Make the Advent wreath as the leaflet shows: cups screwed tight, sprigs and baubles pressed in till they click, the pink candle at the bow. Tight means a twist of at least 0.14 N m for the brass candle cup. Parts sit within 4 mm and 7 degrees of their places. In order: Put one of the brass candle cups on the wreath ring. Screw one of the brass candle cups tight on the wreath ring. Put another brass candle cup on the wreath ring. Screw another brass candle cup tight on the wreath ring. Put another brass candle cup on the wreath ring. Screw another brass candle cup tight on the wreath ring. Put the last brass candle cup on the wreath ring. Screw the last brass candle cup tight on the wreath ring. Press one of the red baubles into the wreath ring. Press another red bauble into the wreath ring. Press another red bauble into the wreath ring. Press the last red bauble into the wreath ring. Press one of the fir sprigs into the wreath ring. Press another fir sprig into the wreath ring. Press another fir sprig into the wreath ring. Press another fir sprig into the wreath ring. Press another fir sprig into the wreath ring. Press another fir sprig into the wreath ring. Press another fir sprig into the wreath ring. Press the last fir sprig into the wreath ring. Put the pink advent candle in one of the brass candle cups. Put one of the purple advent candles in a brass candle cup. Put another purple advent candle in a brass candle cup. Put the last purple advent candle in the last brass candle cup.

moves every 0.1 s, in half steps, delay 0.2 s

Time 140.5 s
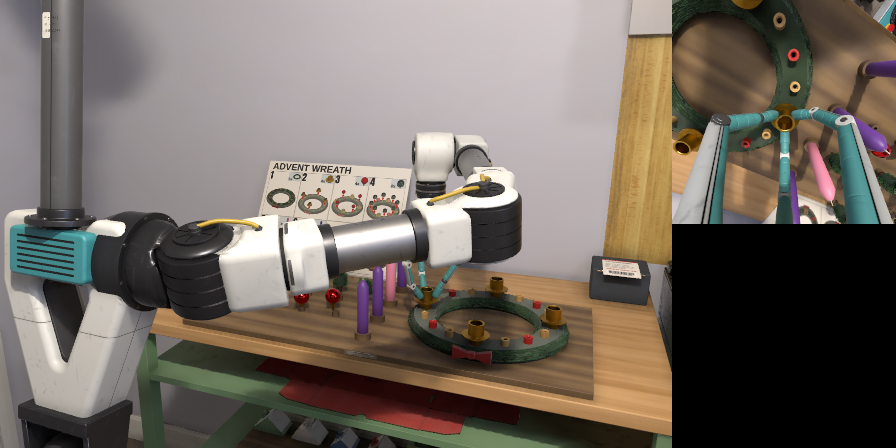C515 R546612537501600501412500548023t500484699i516511699m485511699e550551448

R498496499500592500500
hold
hold
hold
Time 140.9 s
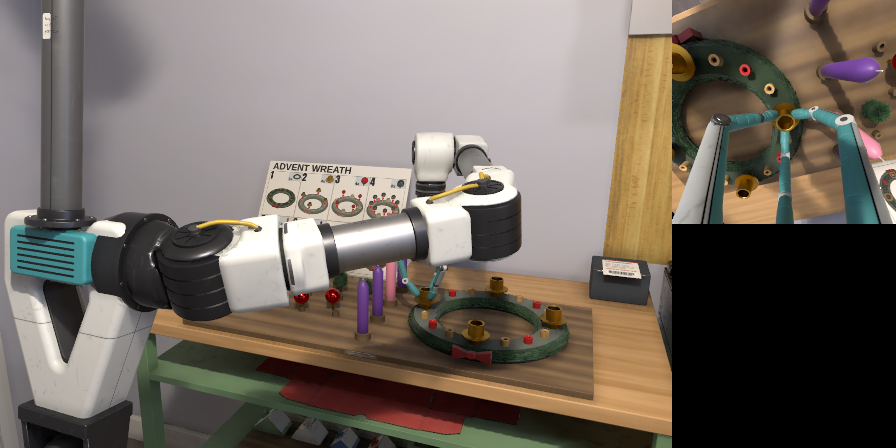C515 R546613537501600500470500596023t500484699i516510699m485511699e550551449

Rt500509497i477493491m519489492
R498496499500496500500t500506498i483495494m514492495
R498496499500482500500t500502500i495498499m504498499
R498496499500460500500t500499500i501500500m500501500
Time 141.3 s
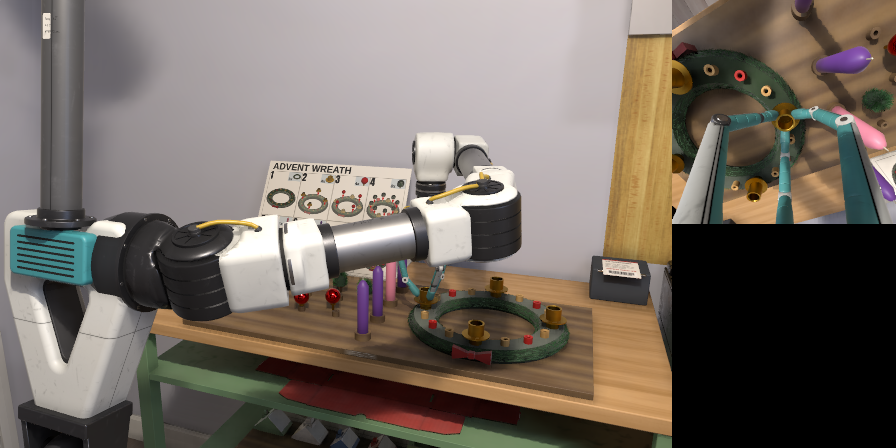C515 R546613538500600500477500597023t500484699i516510699m485511699e550551449

R498496499501424498500i501500500m499502500
R498498499501392498500t500499500i502500500m499502500e500500500
R498498499500372500500t500498500i502501500m499502500
R496496498500364500500t500497500i502501500
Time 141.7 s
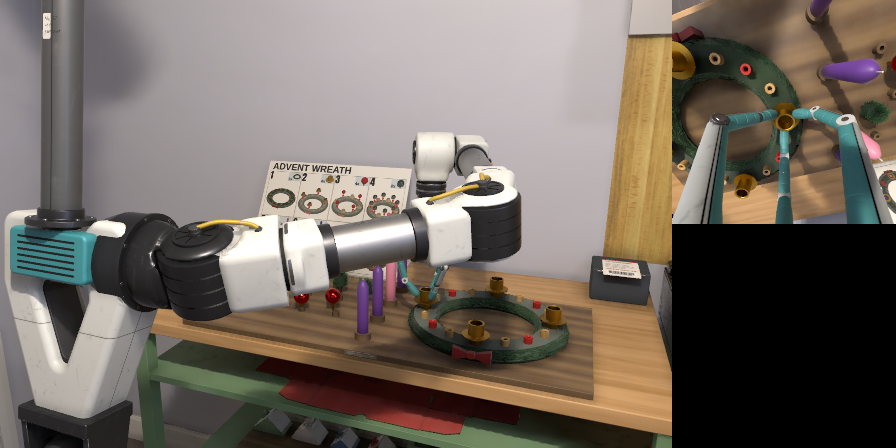C515 R546612538500600500457500590027t500482699i518511699m483511699e550551449

R496496498500362500500m499500500
R496496498500362500500t500497500m498499500
R496496498500362500500e500500500
R498498499500362500500t500498500m498500500
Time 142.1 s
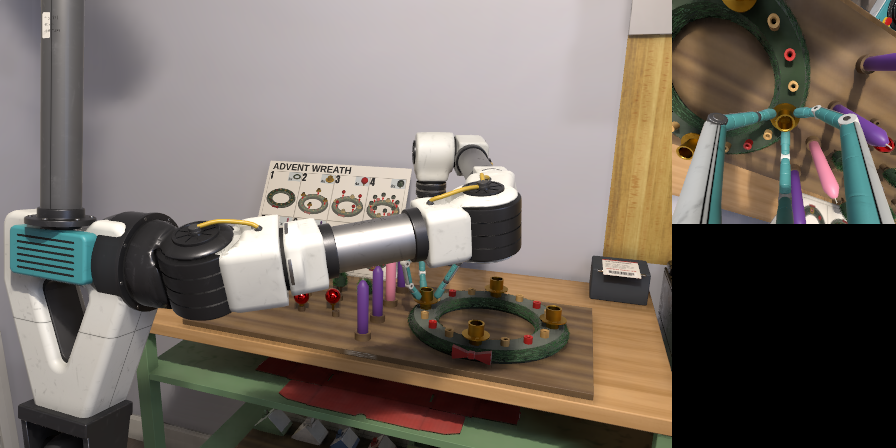C515 R546612537500600501406500534032t500479699i520512699m482513699e550551449

R498496499500362500500
R498496499500362500500
R498498499500360500500
R496498498500360500500e500502500
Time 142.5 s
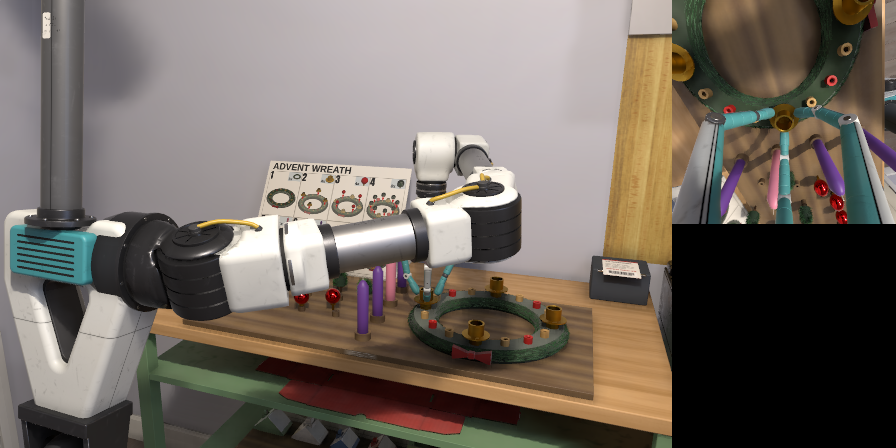C515 R546612537499600500411500455034t500477699i520512699m480512699e550551449

R496498498500362500500
R496496498502362501500
R496498498502362501500
R498498499500362500500
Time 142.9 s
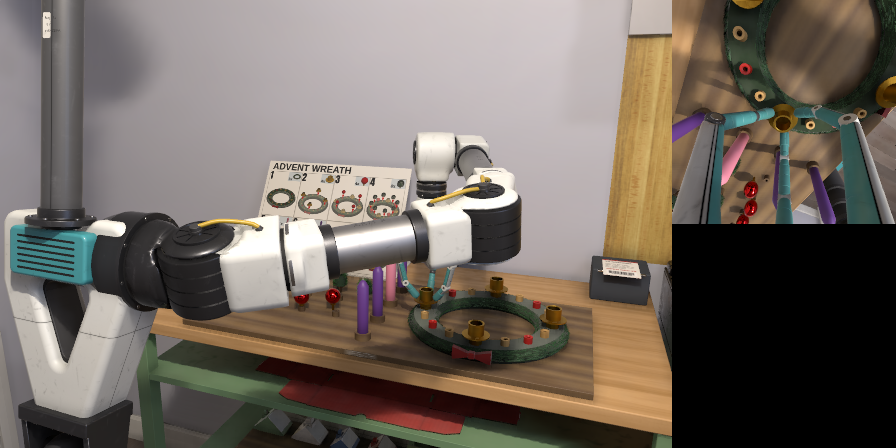C515 R547612537499600500473499404035t500476699i520512699m480512699e550552449

R496498498500362500500e500502500
R496498498500362500500
R498496499500360500500
R498496499500360500500
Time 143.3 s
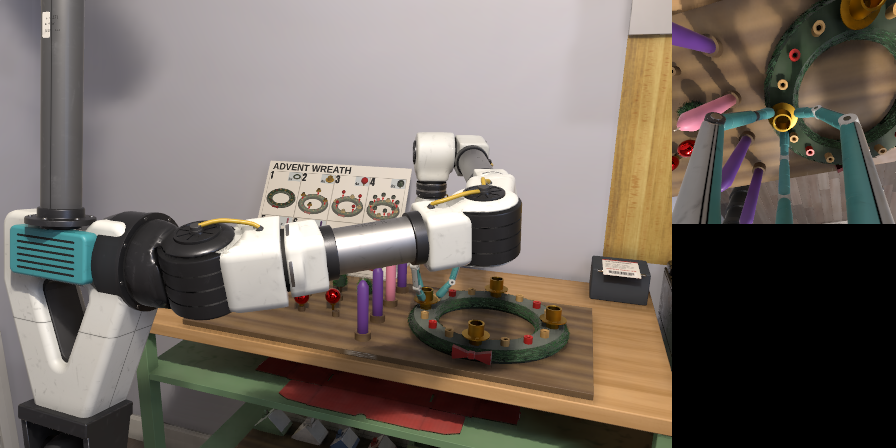C515 R547613537499600499552500415035t500476699i520512699m480512699e550552449

R498496499500362500500
R496496498500362500500e501504498
R497496497502362501500
R497496497500362500500
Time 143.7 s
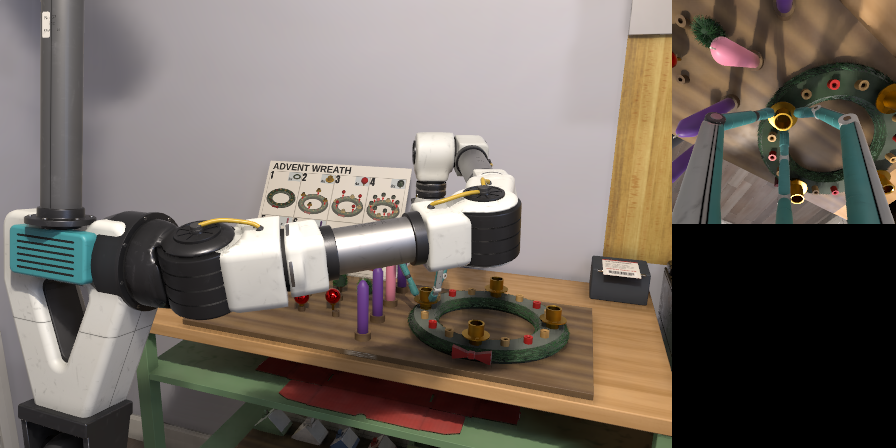C515 R547613538500600499598500481035t500476699i520512699m480512699e550553449

R496496498500362500500e500498500
R496498498500372500500
R496498498500410500500
hold
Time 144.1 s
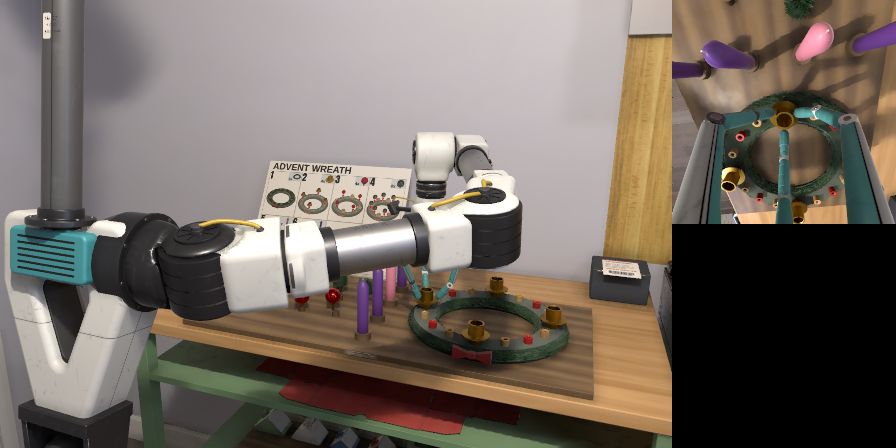C515 R547612538500600499581500559035t500476699i520512699m480512699e550553449

hold
hold
hold
R497498501500508500500t500502500i498498500m502498500
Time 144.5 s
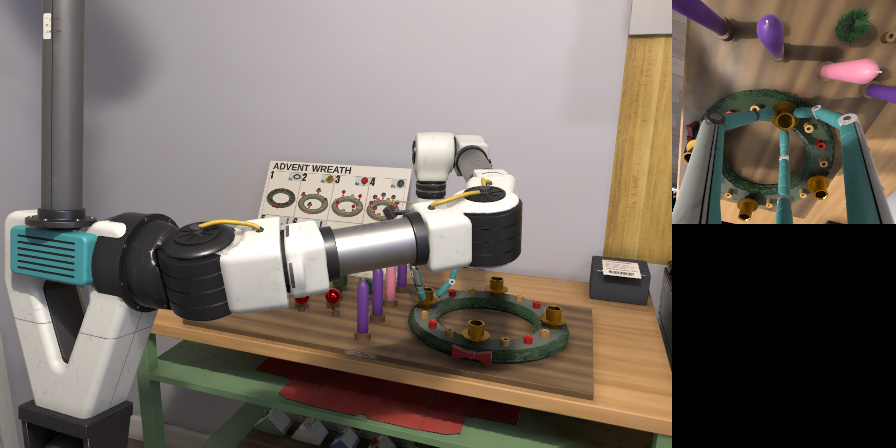C515 R546612538501600500552500585035t500476699i520512699m480512699e550553449

R497498503500522500500t500504500i496497500m503497500
R497498503500560500500
R496496500500598500500t500504500i496497500m503498500
R496496498500626500500t500501500i498499500m501500500
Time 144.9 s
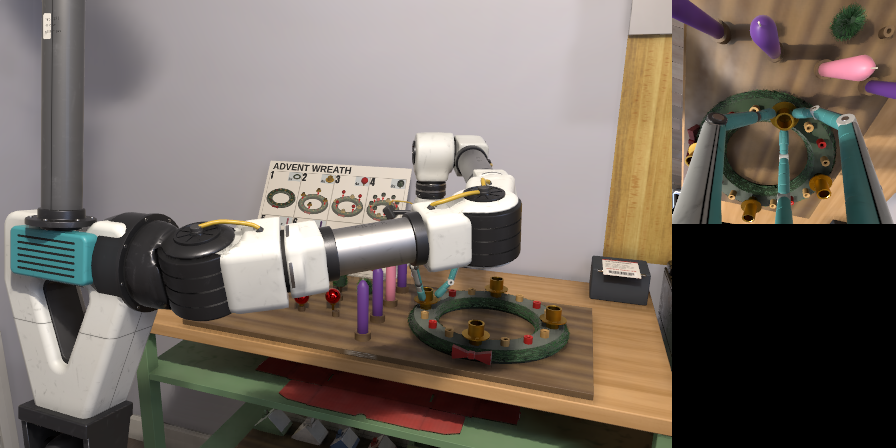C515 R546613538500600499558500581029t500479699i518510700m482510699e550553449

R498496499501638498500t500506498i492496497m507496498
R498498499501640498500t500511497i484493494m514491495e499494502
R498498499501642498500t500514495i480490492m517489493
R496496498500640500500t500509497i487494496m510494496
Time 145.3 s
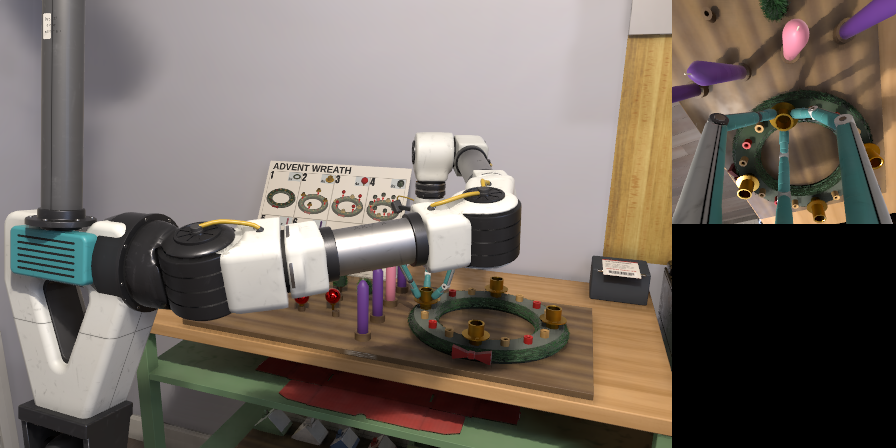C515 R547613538500600499598500522024t500481699i516509699m485509699e550553450

R497496501500640500500i488494496
R498496499500640500500t500509497i487493495m511493496
R498496499501642498500i489493496m511493496
R498496499501642498500t500510497i487491495m513492495e500494496
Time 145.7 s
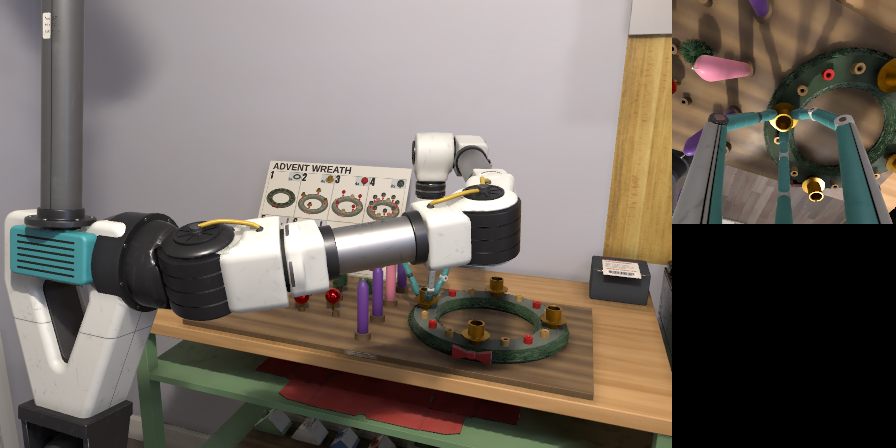C515 R547613538499600499582500443023t500481699i515509699m484509699e550552449

R498496499500642500500t500512496i485490494m515491494
R498496499500640500500t500513496i483489493m517490493
R498496499500640500500
R498496499501640498500
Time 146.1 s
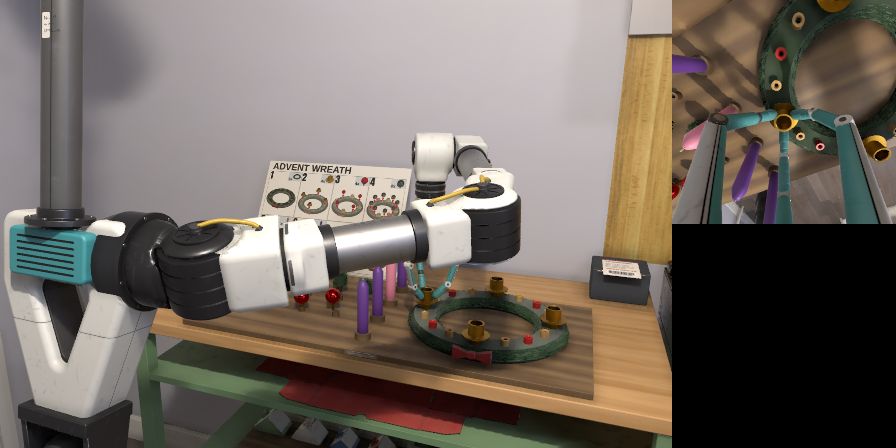C515 R546613537499600499512500401023t500482698i515509699m485509699e550552449

R498496499501642498500
R501496498501642498500e500496500
R501496498500642500500
R501496498500640500500
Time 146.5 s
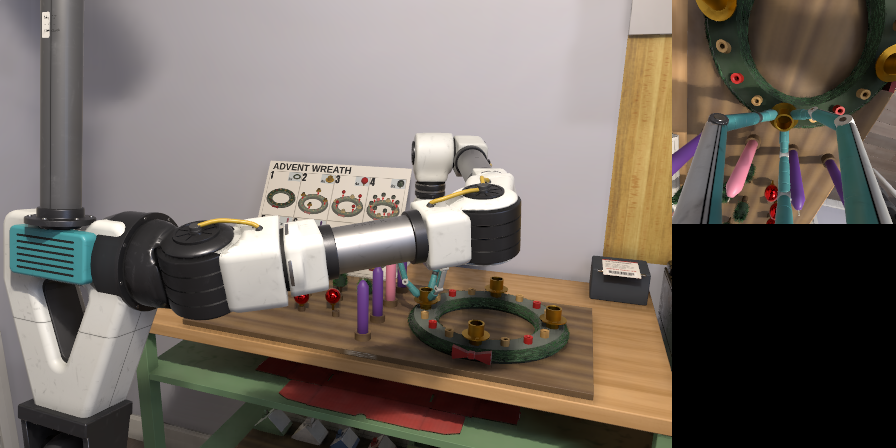C515 R546613537499600500434500425023t500482698i515509699m485509698e550552449

R498496499500640500500
R498496499500640500500e499496502
R498496499500642500500
R498496499500642500500
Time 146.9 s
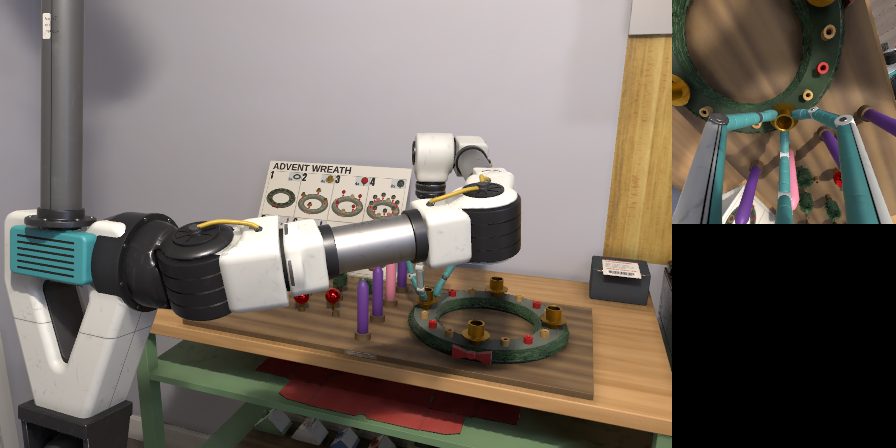C515 R546613537500600501400500498023t500482698i515510699m485510698e550552449

R499496497500640500500
R499494497500640500500
R499494497500632500500m515488494e499494502
R498494499500594500500
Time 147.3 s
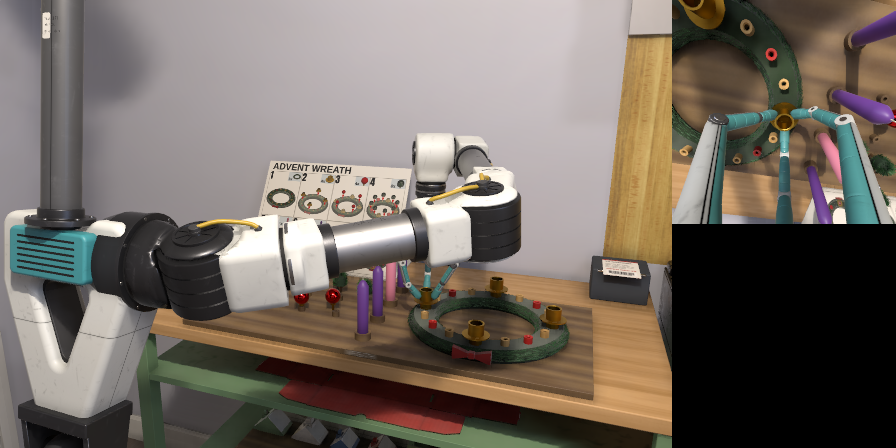C515 R546613538500600501432499573023t500482698i516509699m486509698e550551449

R496494498500550500500
hold
Rt500510497i484490494m511491495
Rt500507498i487492495m509492496
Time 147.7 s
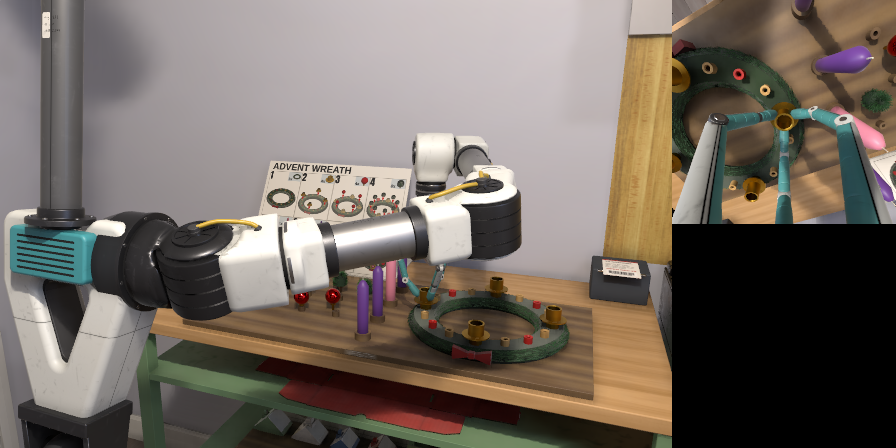C515 R546613538500600500477500597023t500482698i516509699m486509698e549550449

R498494499501498498500t500506499i490494497m507494498
R498496499501484498500t500502499i497498499m502498499
R498496499500464500500t500500499i500501500m500501500
R498496499500428500500t500499500i501501500m499501500
R496496498498396499500t500499500i501500500m499501500
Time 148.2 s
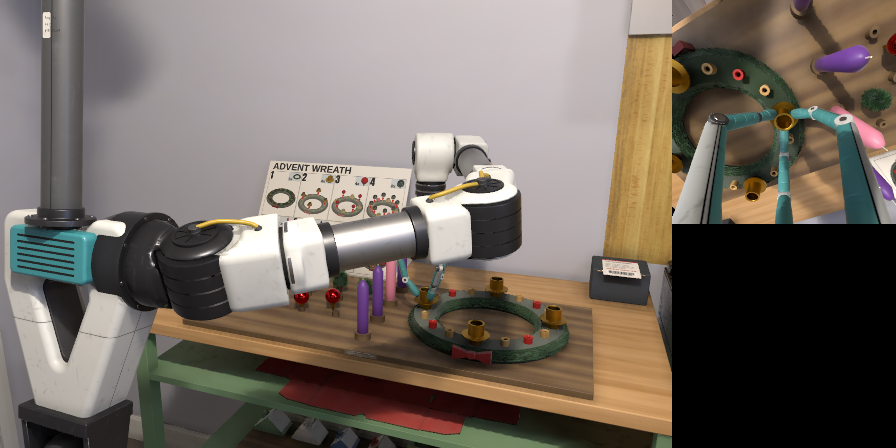C515 R546613538501600501475499597024t500481699i517509699m485509699e549550448

R496496498501372498500t500498500i502499500m498501500
R497498497500364500500
R497498497500362500500i502501500m498501500e501504498
R497498497500362500500
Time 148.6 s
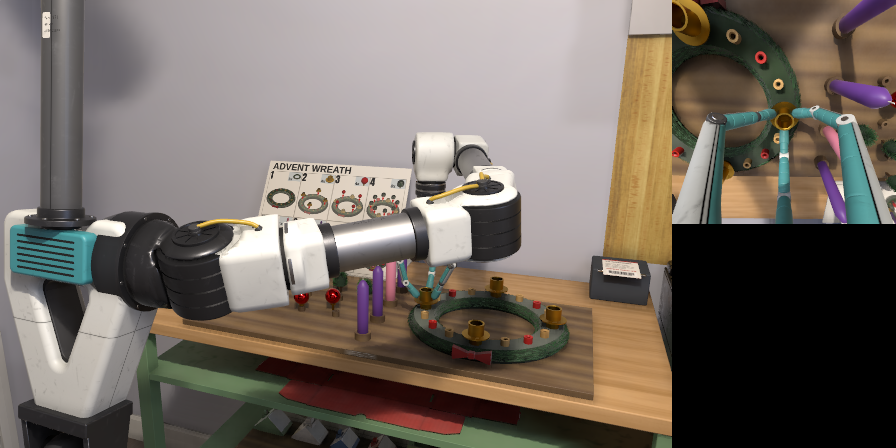C515 R546612538500600501429500571028t500479698i518510700m483510699e550551449

R496498498501362498500t500500501m499501500
R496498498501362498500t500499501m499501500
R496498498500360500500e500502500
R496496498500360500500t500499501m499500501
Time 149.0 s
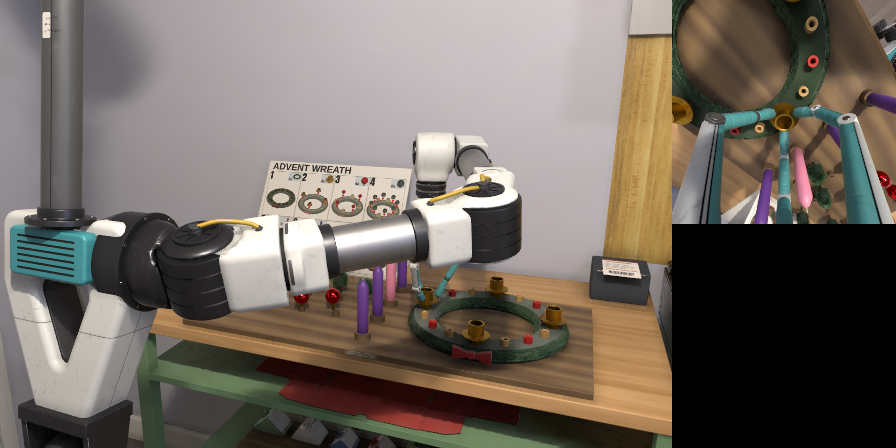C515 R546613537500600501400500496032t500478699i520511700m481511699e550551449

R496494500500360500500t500499500
R496496498500362500500t500499500m499500500
R498498499500362500500
R498498499500362500500e500502500
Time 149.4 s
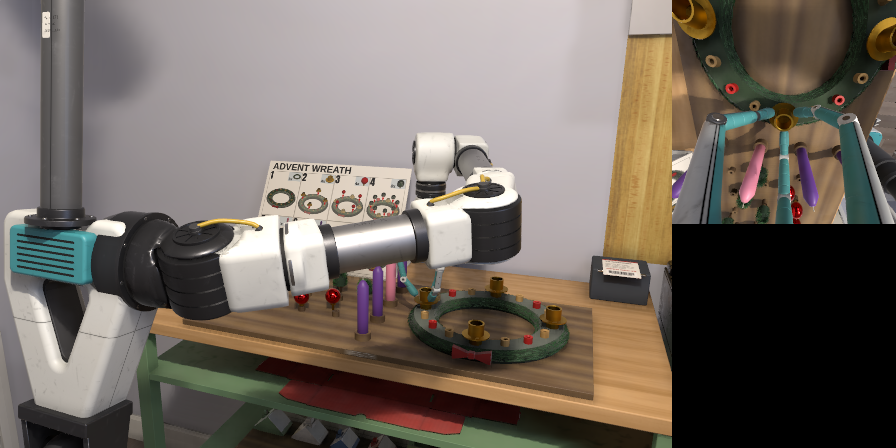C515 R546612537499600500435500424034t500477700i520511700m480512700e550552449

R498496499500362500500
R496496498500362500500
R498496499502362501500
R498496499502360501500
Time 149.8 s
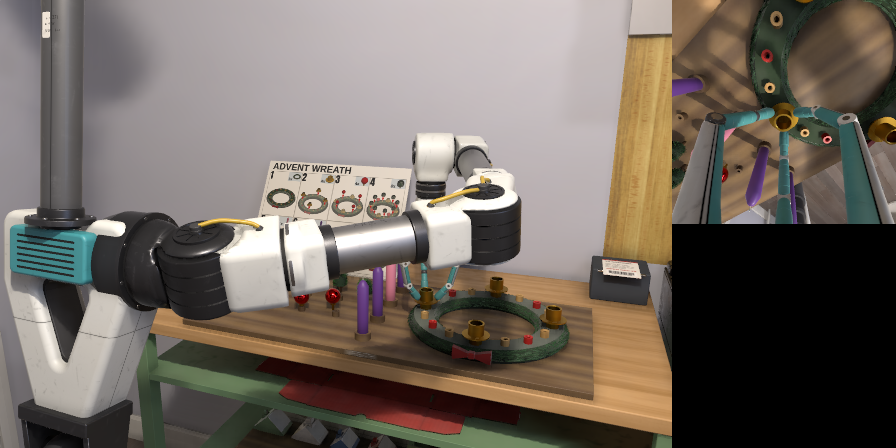C515 R546613537499600499512499401034t500476699i520511700m479512699e550552449

R498498499500360500500e500500500
R498496499501362498500
R496496498500362500500
R497496497500362500500
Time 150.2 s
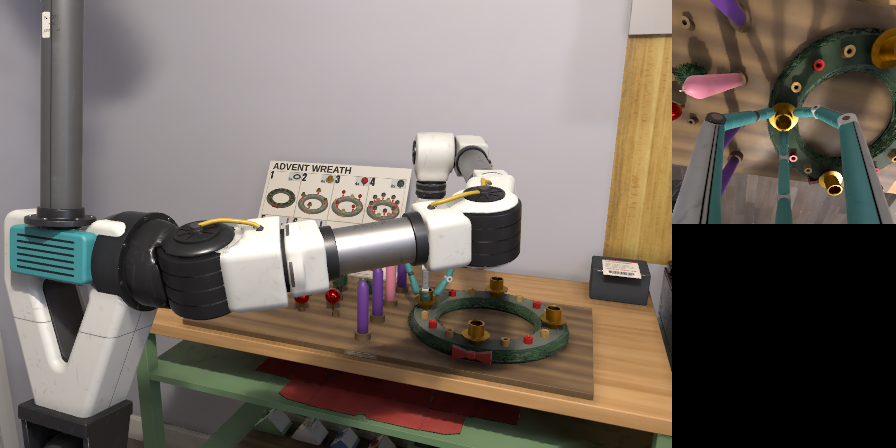C515 R547613537499600499581500442034t500476699i520511700m479512699e550553449

R497498497500360500500
R498498499500362500500
R498498499500362500500e500500500
R498496499500370500500
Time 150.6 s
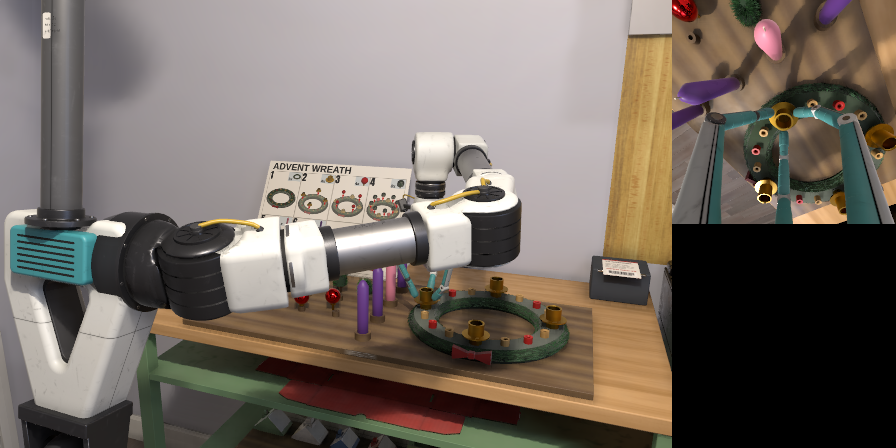C515 R547612538500600499598500520034t500476699i520511700m479512699e550553449

R496496498500406500500
hold
R496498498500484500500
hold
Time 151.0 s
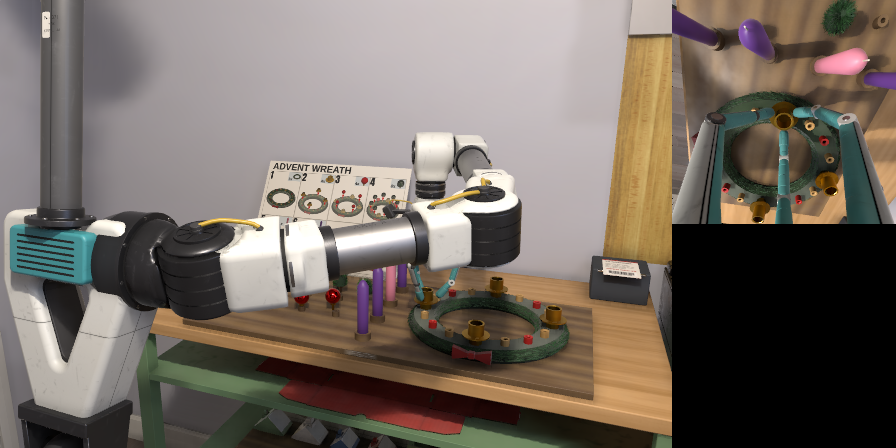C515 R546612538501600500558500581034t500476699i520511700m479512699e550553449

hold
R496496498500508500500t500503500i497499500m502499500
R496496498500522500500t500505500i495498500m504498500
R496496498500560500500t500505500i495498500
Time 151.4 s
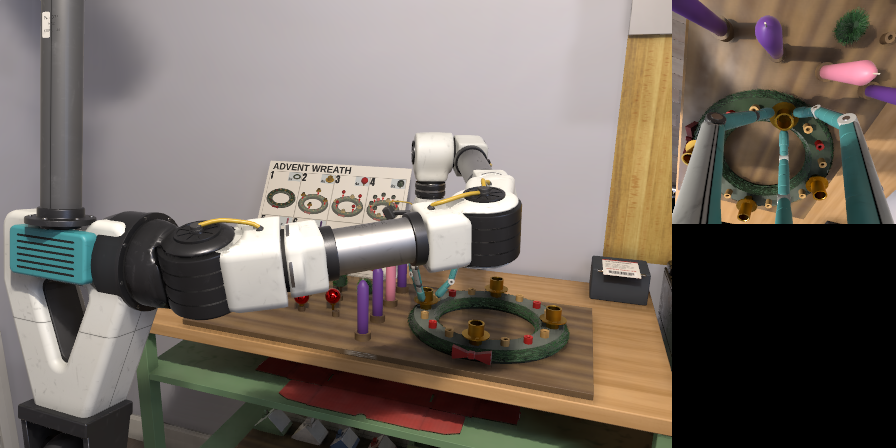C515 R546613538501600500552500585034t500476699i520511700m479512699e550553449

R496498498500598500500t500504500i496498500m504498500
R496498498500626500500t500502499i496498498
R498498499500638500500t500506498i490495497m507495498e500498500
R499498497500640500500t500510496i484494494m512492495
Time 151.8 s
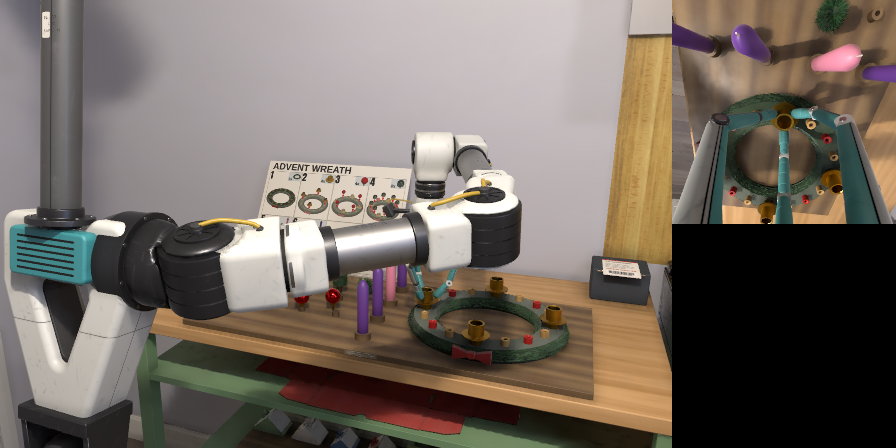C515 R546612538500600500574500567026t500481700i517509700m483510699e550553449

R499496497500640500500
R499496497500640500500t500509497
R499496497500642500500t500511497i482493494m513492495e500498500
R499496497498642499500t500512496i481493493m515491494
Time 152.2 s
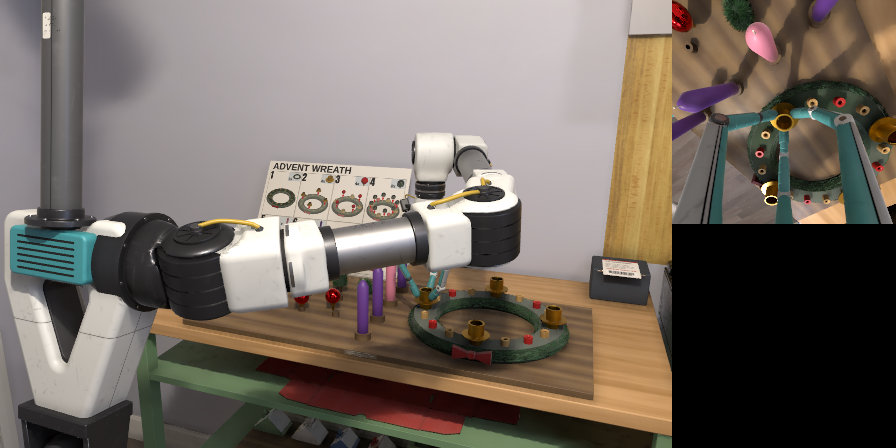C515 R546613538500600499600500491023t500482699i517508699m484509699e550553449

R499496497498642499500t500514496i479492493m517491494
R499496497500640500500
R497496497501640498500e500498500
R497496497501640498500m518491493
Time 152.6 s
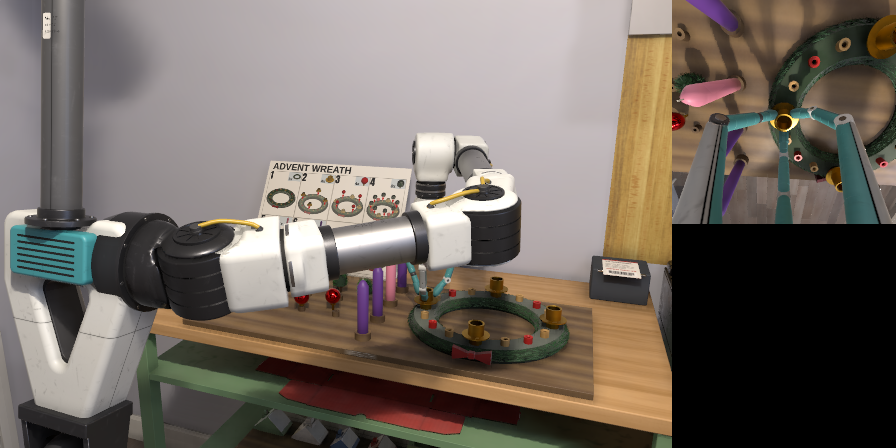C515 R546613537499600499560500420023t500482699i516508699m484509699e550552449

R497496497500640500500
R497496497500642500500
R497496497500642500500e499494502
R497496497500640500500
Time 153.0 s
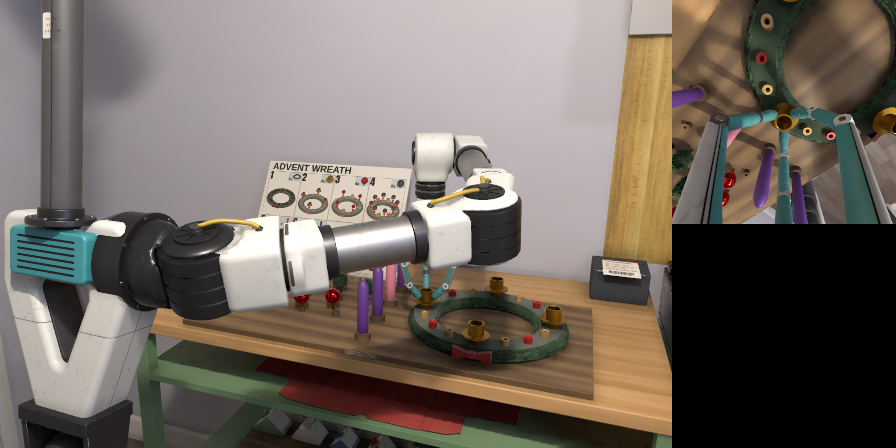C515 R546613537499600500481500402023t500483699i516508699m484509699e550552449

R497496497500640500500
R497496497500640500500t500511497i483494494m516493494
R494496498500640500500t500509497i485495495m515494495
R496496498500640500500t500510497i483493494m517492494e499496502
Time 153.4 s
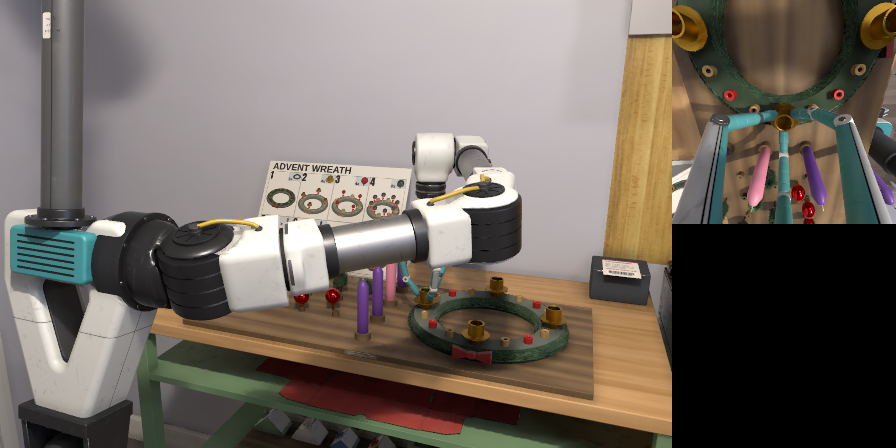C515 R546613537500600501414500448023t500483699i515508699m483509699e550551448

R496496500500640500500t500511496i481492493m519491493
R496496500500642500500t500512496i480492492m520490492
R496496500500642500500t500507498i486495495m514494495
R497494501500642500500i485495495
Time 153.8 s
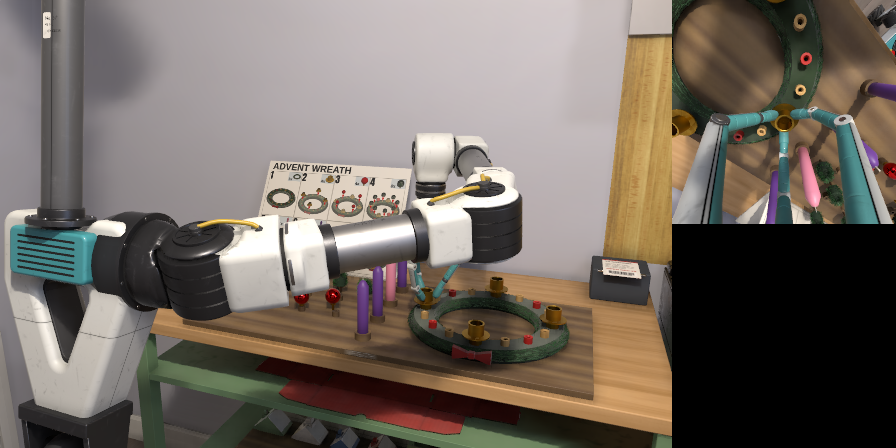C515 R546613537500600501404500529023t500483698i515509699m483509699e550551448

R497494501500632500500t500509497i483494494m515493494e499498502
R498496499500594500500t500508498i483495495m514493495
Rt500510497i481494493m516492494
Rt500512497i479492493m518491494
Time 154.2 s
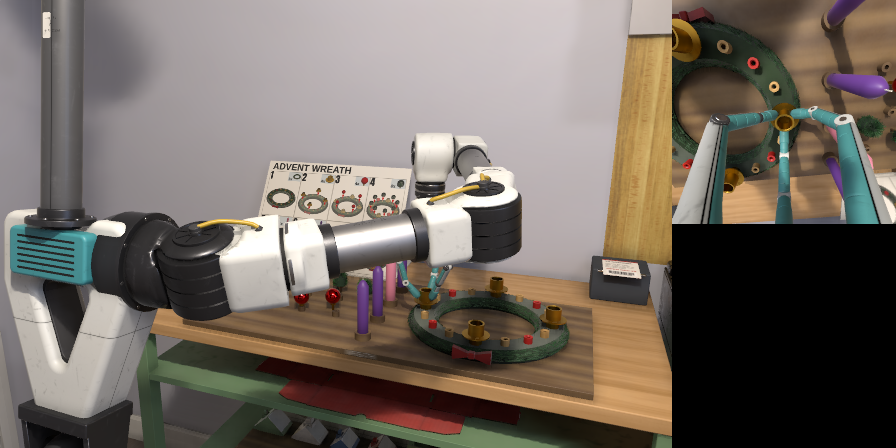C515 R546613538501600500457500590023t500483699i516509699m484510699e550551449

R498496499500504500500t500510497i481494494m516492495
Rt500508497i483495494m514493495
Rt500510497i481494493m516492494
R497496501500498500500t500508497i485495495m513494495
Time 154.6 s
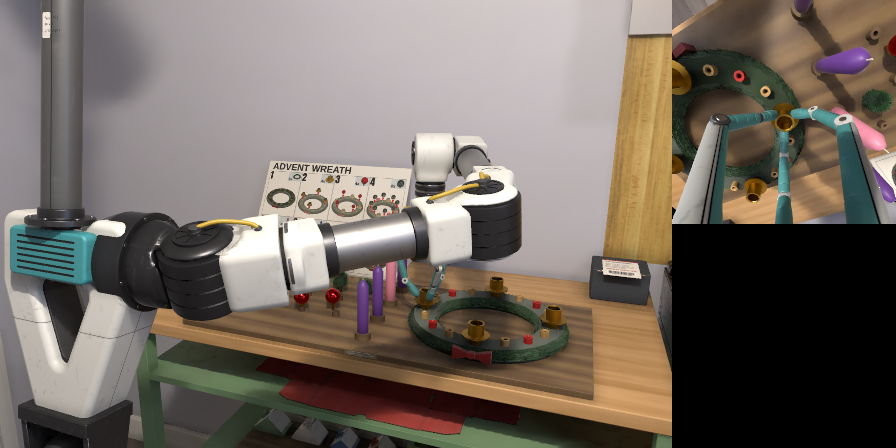C515 R546613538500600500477500597023t500483699i516509699m484510699e549550449

R498496499501484498500t500503500i495498499m504498499
R498496499501464498500t500499500i501500500m499500500
R498496499500428500500t500499500i501501500m499501500
R498496499500396500500t500498500i501501500m499502500
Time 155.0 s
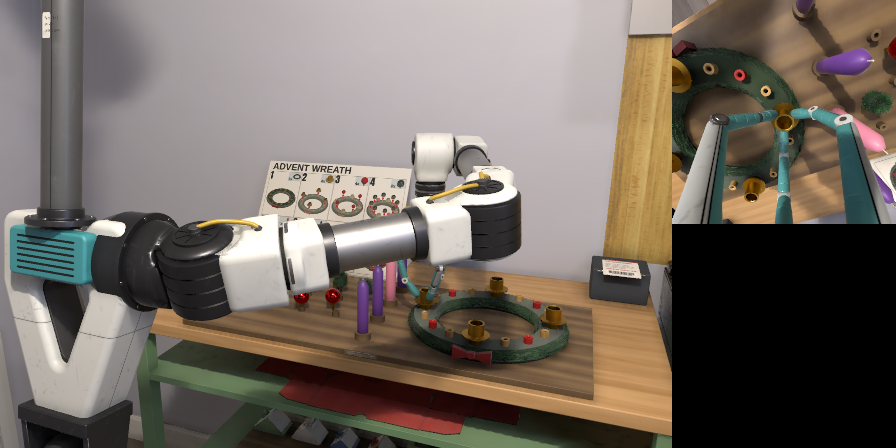C515 R546613538501600500473500596025t500482699i517509700m483509699e549550449

R496496498500372500500t500498500i502501500m498502500e501504498
R496496498500364500500t500497500
R496496498500362500500t500498500
R496496498500362500500t500498500i501501500
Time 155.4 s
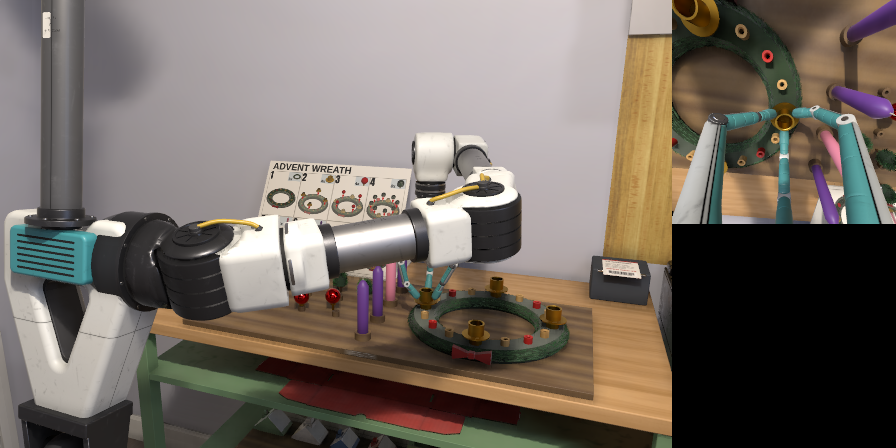C515 R546613538500600501422500563030t500480699i519511700m481511699e550551449

R498498499500360500500m499500500e500500500
R498498499500360500500t500499500
R498498499500360500500
R496498498500362500500t500499501
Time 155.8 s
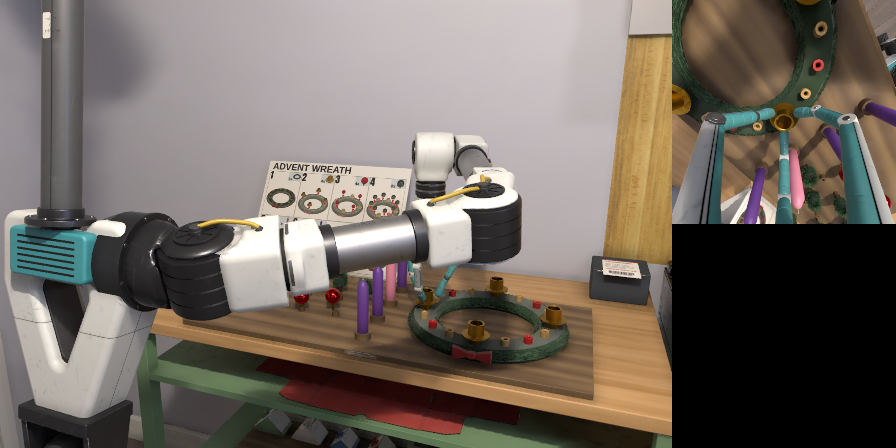C515 R546613537500600500401500486033t500477699i520512700m480512699e550551449

R496498498500362500500
R496496498500362500500
R496496498502360501500e501502498
R498496499502360501500
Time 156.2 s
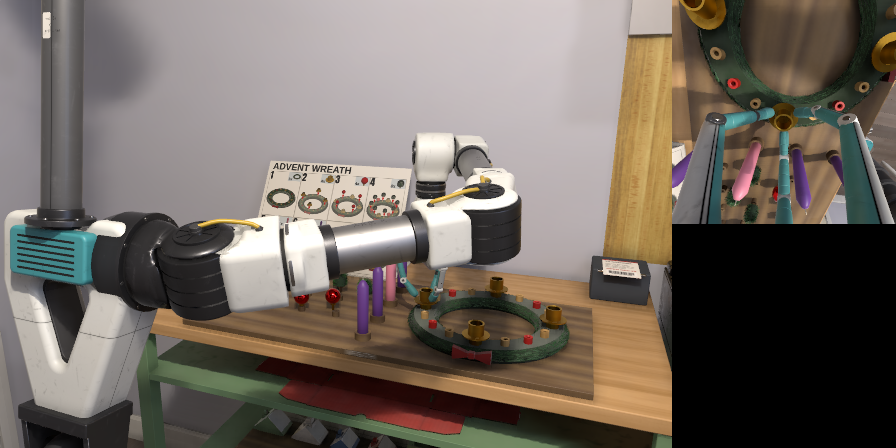C515 R546613537499600500443499418034t500476700i520512700m480512699e550552449

R499498497500362500500
R498496499501362498500
R496496498500362500500
R496496498500360500500e500500500
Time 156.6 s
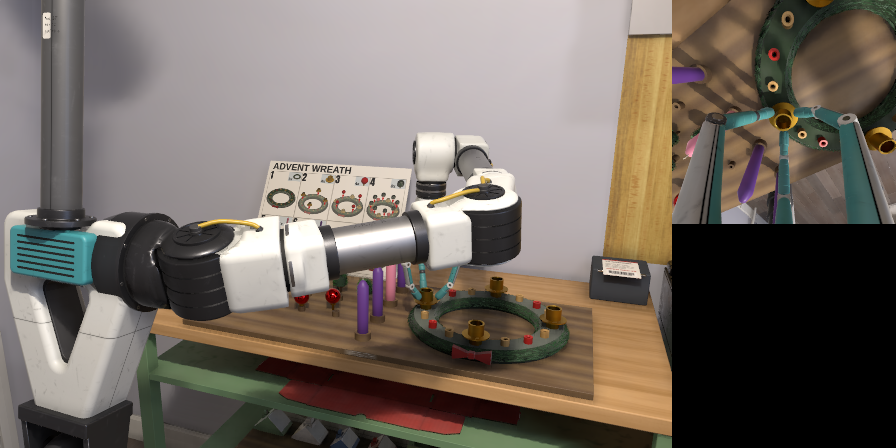C515 R547613537499600499522500403034t500476700i520512700m480512699e550552449

R496498498500360500500
R498496499500360500500
R498496499500362500500
R498496499500362500500
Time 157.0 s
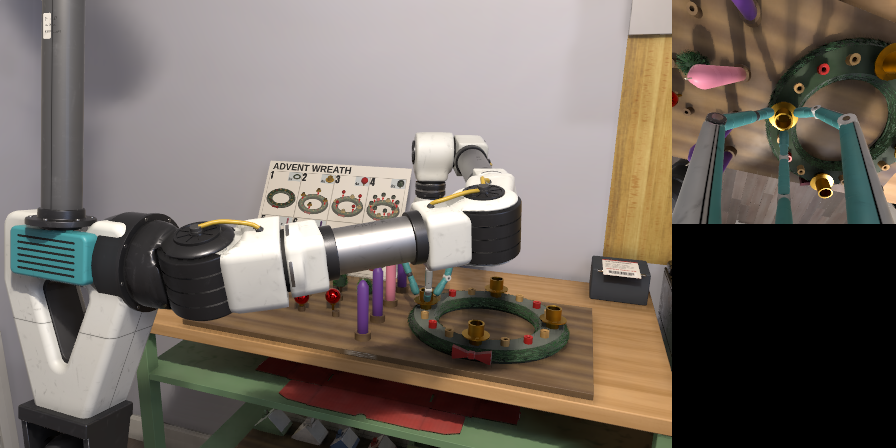C515 R547613537500600499587500451034t500476700i520512700m480512699e550552449

R498498499500362500500e500502500
R496498498500360500500
R496496498500360500500
R497498497500368500500
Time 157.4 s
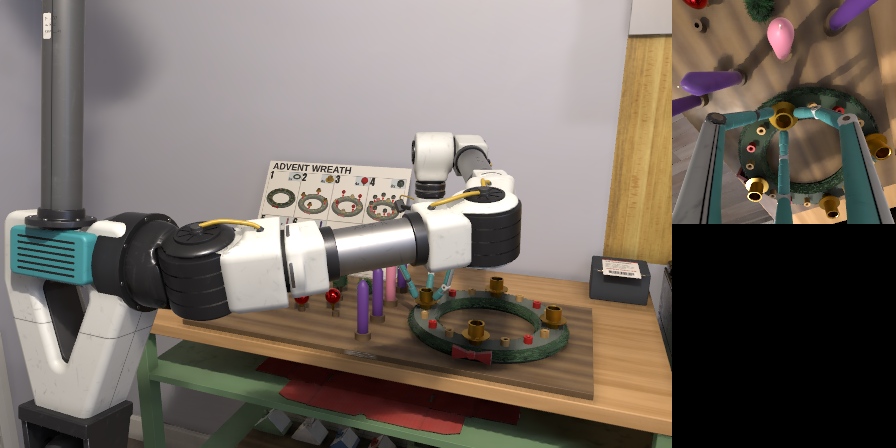C515 R547613538500600499595500531034t500476700i520512700m480512699e550553449

R498498499500408500500
R498498499500452500500
R496496498
hold
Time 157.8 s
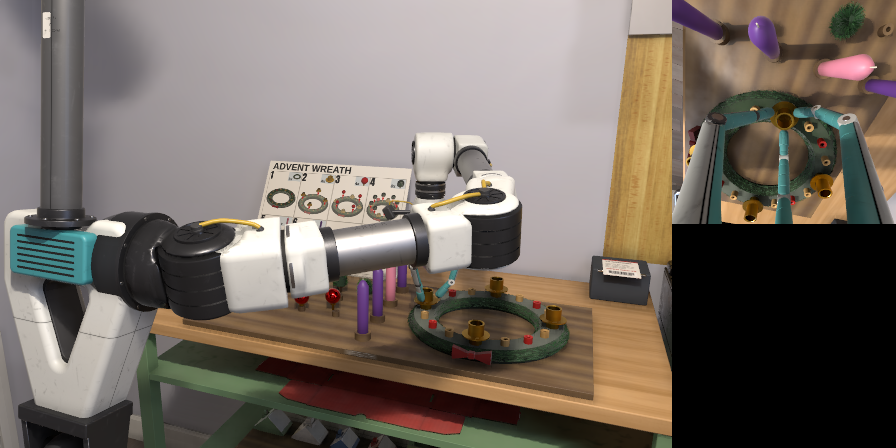C515 R546613538501600500554500584034t500476700i520512700m480512699e550553449

hold
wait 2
R496498500500508500500t500506500i495497500m504498501
R496498500500522500500
R496498500500560500500t500506500i495497500m504498500e499496502
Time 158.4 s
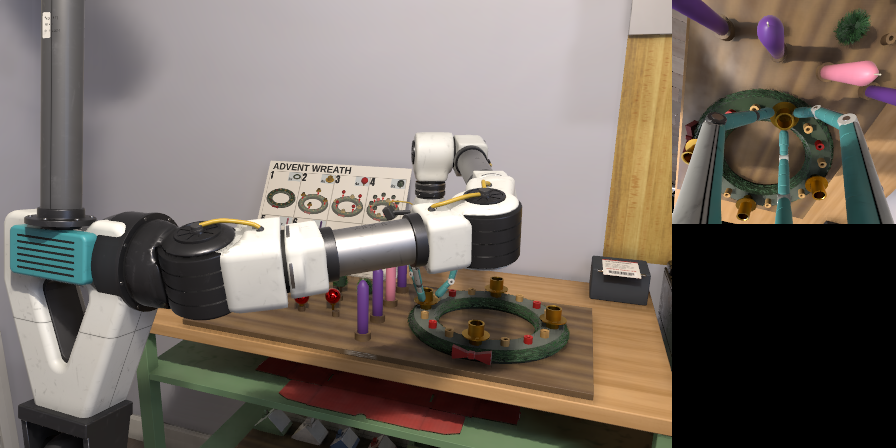C515 R546612538501600500551500586034t500476700i520512700m480512699e550554449

R497498501500598500500t500504499i496498499m503498499
R498496499500626500500t500507497i491495496m508494496
R498496499500638500500t500510496i487494495m512491495
R498496499501640498500m512491495
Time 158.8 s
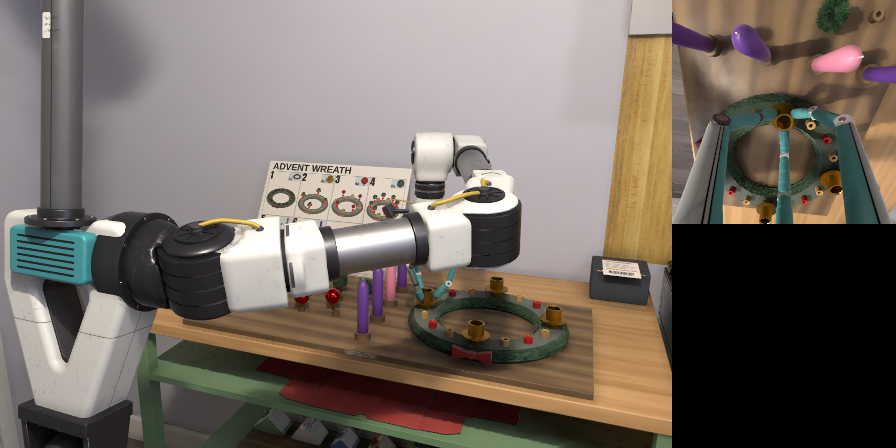C515 R546613538500600499574500567026t500481700i517509700m483511700e550553449

R498496499501642498500t500510497i487495496e500498500
R496496498501640498500i486496496
R496496498500642500500
R496496498500640500500t500511497i485495495m513491495e500496496
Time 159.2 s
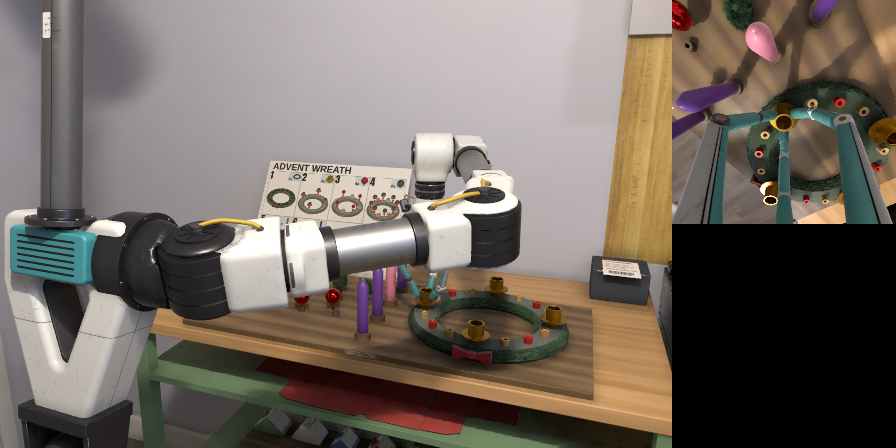C515 R546613538500600499600500492023t500482699i516508699m484510699e550553450

R496496498500642500500t500509497i486495495
R496494498500640500500m512491495
R496496498500640500500
R494496498500640500500t500511497i484494495m514490495
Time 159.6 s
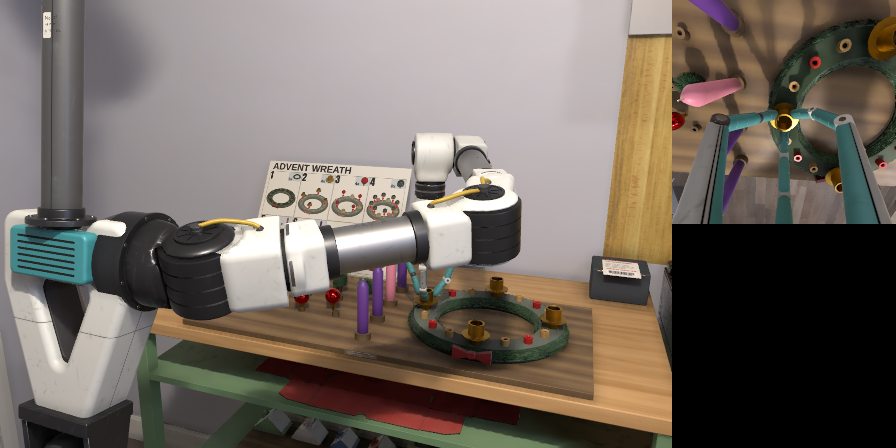C515 R546613538499600499561500420023t500483699i516509699m484510699e550552449

R494494498500642500500t500509497i486495495m512491495e500498500
R494494498500642500500i486496495
R496494498500642500500t500511497i483495495m514490495
R496496498500640500500t500513496i482494494m516489494
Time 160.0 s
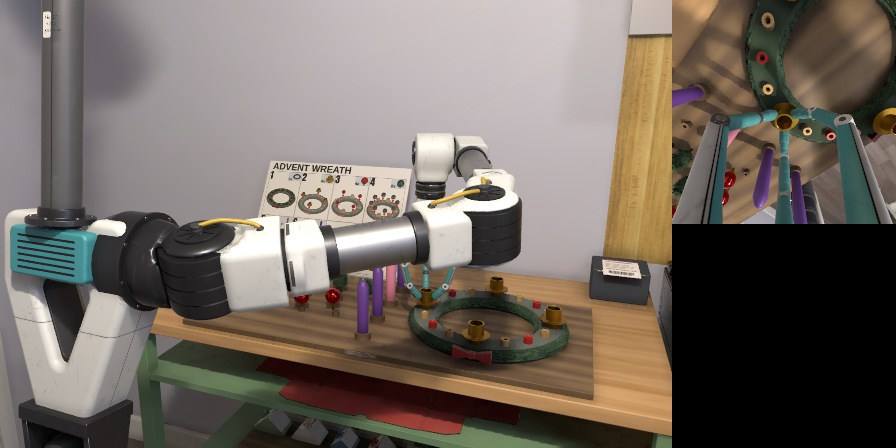C515 R546613537499600500482500402023t500483699i516508699m484509699e550552449

R496496498500640500500t500514495i480493492m518488493e500498500
R496496500500640500500t500512496i483494494m515490494
R496494500500642500500t500509497i485496495m512492495
R494494498500642500500t500510497i483498495m511489495
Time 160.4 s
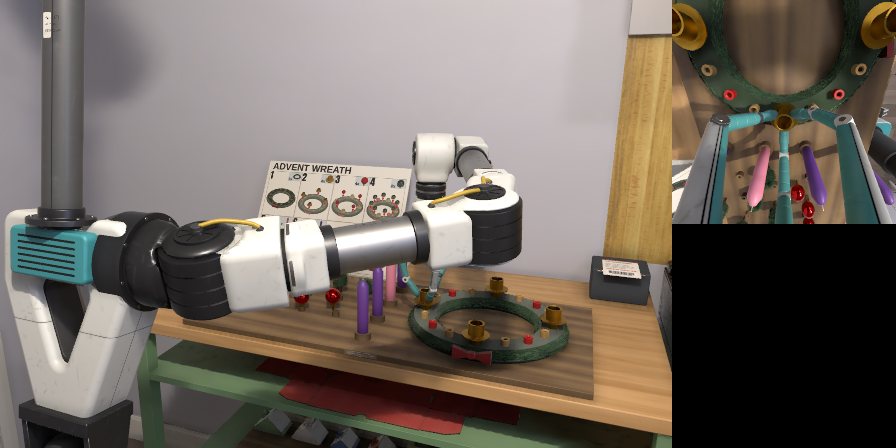C515 R546613537499600501415500448023t500483699i516508699m484509699e550552449

R494494498500636500500t500511497i478499494m511487495e499494502
R496496498500486500500t500513496i475501493m512484494
Ri480497493m511482494
Rt500514495i480498493m510480494
